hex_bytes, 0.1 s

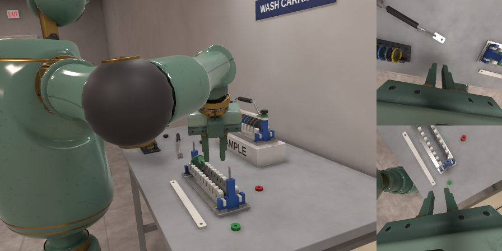R 42 231 627, -1 95 30, 100 0 1, 26. L -117 274 1158, 1 100 0, 34 -1 -94, 14. Base. Camera 434, -2 24 97, 100 8 0

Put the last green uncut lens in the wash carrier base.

800800800800800800C437C86BB835800800800DFB800800800
